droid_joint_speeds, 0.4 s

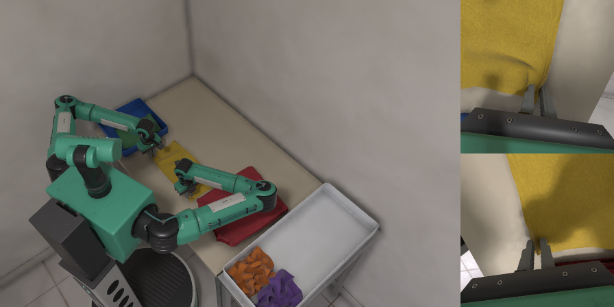R joints 82 33 -102 128 -105 81 25, 389 -87 20, -1 0 -100, 95 -31 0, 12. L joints 80 50 -96 121 -103 82 145, 475 202 27, 0 0 -100, -95 30 0, 12. Torso joints 602. Base. Camera -299 -758 1543, 52 33 -79, 54 -84 0

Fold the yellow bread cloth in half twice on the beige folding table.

[-0.01, -0.02, 0.00, 0.04, -0.01, 0.01, 0.06, 0.89, 0.00, 0.02, 0.00, 0.04, -0.01, 0.00, 0.01, 0.89, 0.000, 0.000, 0.000, 0.000]
